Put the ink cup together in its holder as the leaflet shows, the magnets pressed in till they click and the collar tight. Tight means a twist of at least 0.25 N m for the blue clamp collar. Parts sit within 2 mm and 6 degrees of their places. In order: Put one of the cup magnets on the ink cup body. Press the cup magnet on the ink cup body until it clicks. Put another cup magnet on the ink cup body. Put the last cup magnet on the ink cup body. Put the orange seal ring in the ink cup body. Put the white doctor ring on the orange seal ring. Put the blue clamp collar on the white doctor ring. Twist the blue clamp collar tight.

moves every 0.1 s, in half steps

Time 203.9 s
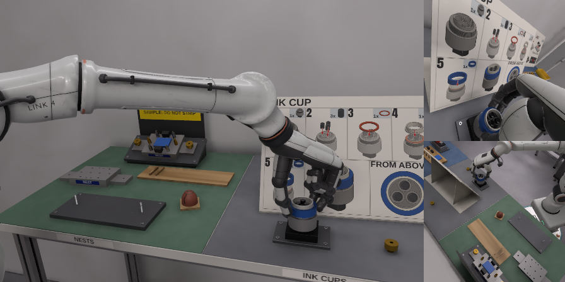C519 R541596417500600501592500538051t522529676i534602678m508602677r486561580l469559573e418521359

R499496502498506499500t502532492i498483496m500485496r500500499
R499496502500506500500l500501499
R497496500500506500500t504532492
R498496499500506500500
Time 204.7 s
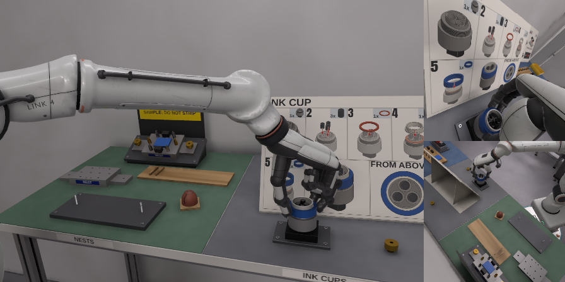C519 R541596418500600500596499528051t519529676i534601678m509602678r486561580l468560572e417521360

R500498500500518500500
R500498500500520500500t508530493i497486497m500486496
R498498499500520500500t510529494i497487497m499487496
R498498499500520500500t511528494
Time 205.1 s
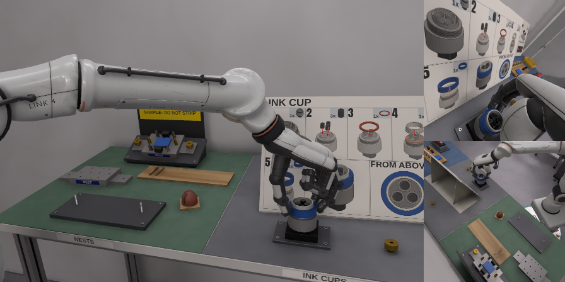C519 R541596418501600501599499516051t517529676i534600678m509603678r486561580l468560572e417521360

R500498497500516500500t512528494
R500498497499510502500
R498498499500500500500
hold
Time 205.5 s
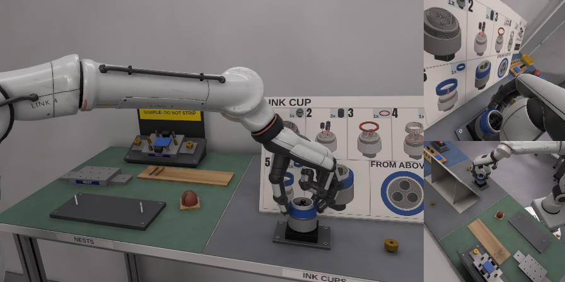C519 R541596418500600501599500513050t518529676i534600678m509603678r486561580l468560572e417521361

hold
Rt511527494
hold
Rt510525495i498489498m500487497
Rt504511498i499495499m500494498
Rt499500500i500501500m499500500
Rt499499500m499501500
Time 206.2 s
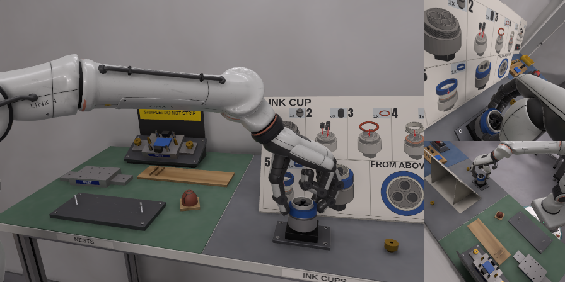C519 R541596418501600501599499514053t518528677i534601678m509604678r486561580l468560572e417521361

Rt500499500i500502500m500501500
Rt500498500i500502500m500502500
Rt500496500i500504500m500503500
R498498499t502492500i500510500m500509500r500497504l501498505
